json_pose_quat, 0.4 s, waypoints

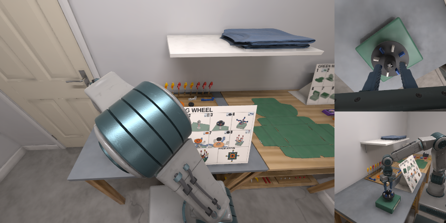R 381 360 151, 0 0 -100, -49 -87 0, 36. Base. Camera 6 146 616, 72 -4 -69, -5 -100 0
{"arm": {"position": [0.381, 0.360, 0.151], "rotation": [0.000, 0.968, -0.252, 0.000], "gripper": 0.036}, "base": [0.000, 0.000, 0.000]}

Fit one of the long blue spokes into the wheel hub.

{"arm": {"position": [0.415, 0.316, 0.161], "rotation": [0.006, 0.951, -0.310, -0.003]}, "base": [0.000, 0.000, 0.001]}
